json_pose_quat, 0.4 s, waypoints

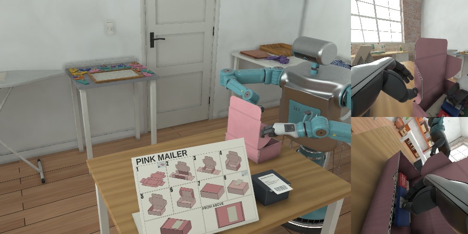R 548 -46 49, 30 -1 -95, 47 87 14, 7, tips 15 36 124, 21 58 125, 4 58 125. L 618 115 159, -1 -74 -67, -90 29 -31, 24, tips 16 -30 122, 21 -68 124, 4 -69 124. Base. Camera 1690 902 801, -53 -74 -41, -82 58 1
{"right": {"position": [0.548, -0.046, 0.049], "rotation": [0.146, 0.250, 0.957, 0.034], "gripper": 0.007, "thumb": [0.015, 0.036, 0.124], "index": [0.021, 0.058, 0.125], "middle": [0.004, 0.058, 0.125]}, "left": {"position": [0.618, 0.115, 0.159], "rotation": [0.220, 0.488, -0.774, 0.338], "gripper": 0.024, "thumb": [0.016, -0.030, 0.122], "index": [0.021, -0.068, 0.124], "middle": [0.004, -0.069, 0.124]}, "base": [0.000, 0.000, 0.000]}

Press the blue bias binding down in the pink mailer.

{"right": {"position": [0.548, -0.046, 0.043], "rotation": [0.143, 0.250, 0.957, 0.034], "gripper": 0.011, "thumb": [0.020, 0.032, 0.125], "index": [0.021, 0.059, 0.125]}, "left": {"position": [0.623, 0.146, 0.198], "rotation": [0.146, 0.559, -0.773, 0.261], "gripper": 0.018, "thumb": [0.015, -0.027, 0.124], "index": [0.021, -0.068, 0.125], "middle": [0.004, -0.068, 0.125]}}
